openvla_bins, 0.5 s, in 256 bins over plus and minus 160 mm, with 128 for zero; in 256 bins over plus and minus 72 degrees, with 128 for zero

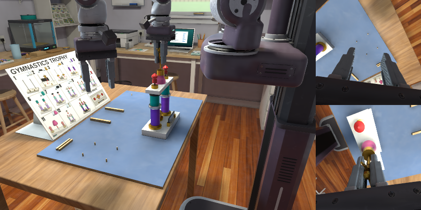R 10 -168 845, 0 91 40, -90 -18 41, 13. L -156 -55 611, 0 92 40, -90 17 -39, 53. Base. Camera 471, 0 -92 -40

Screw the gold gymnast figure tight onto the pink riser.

129 128 128 128 175 149 144 128 128 128 128 128 128 143 128 128 128
